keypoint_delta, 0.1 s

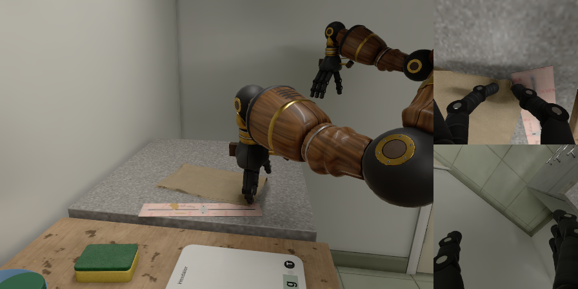R 459 186 1265, 0 100 0, -82 0 -57, 126, tips 0 -75 145, 23 74 147, 0 74 147, -23 74 147. L 86 349 685, 4 99 12, -32 13 -94, 18, tips 0 19 145, 23 -103 129, 0 -17 146, -23 -102 129. Camera 373, 0 31 95, 100 0 0

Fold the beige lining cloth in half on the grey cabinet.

R500500500 L501499500500499505495502490t500495500i500500500m500504500r500500500
